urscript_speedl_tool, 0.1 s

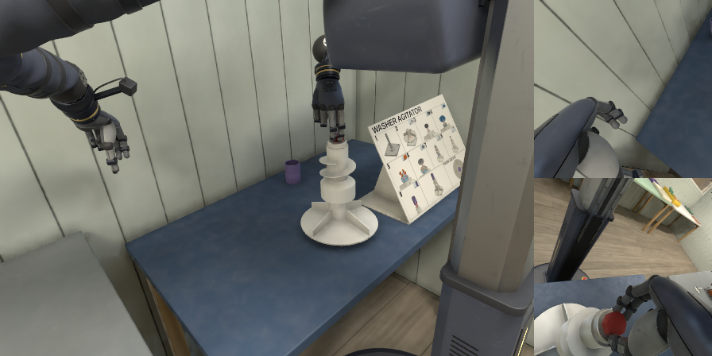R 144 299 819, -2 100 0, -11 0 -99, 25, tips 14 23 124, 25 64 126, 6 61 125, -10 43 56, -22 42 51. L -370 266 705, 1 100 0, 18 0 -98, 68, tips 15 -5 124, 24 -88 125, 6 -88 125, -10 -40 66, -22 -39 59. Base. Camera 587, -5 44 90, 99 11 0

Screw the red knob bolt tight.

speedl(in_tool([-0.001, 0.004, -0.001, 0.01, -0.02, 0.92]), a=5) # right
rq_move(230) # right
set_thumb([0.000, 0.000, 0.000]) # right
set_index([0.000, 0.000, 0.000]) # right
set_middle([0.000, 0.000, 0.000]) # right
set_ring([0.000, 0.000, 0.000]) # right
set_little([0.000, 0.000, 0.000]) # right
speedl(in_tool([0.000, 0.000, 0.000, 0.00, 0.00, 0.00]), a=5) # left
rq_move(75) # left
set_thumb([0.000, 0.000, 0.000]) # left
set_index([0.000, 0.000, 0.000]) # left
set_middle([0.000, 0.000, 0.000]) # left
set_ring([0.000, 0.000, 0.000]) # left
set_little([0.000, 0.000, 0.000]) # left
set_base([0.000, 0.000, 0.00])
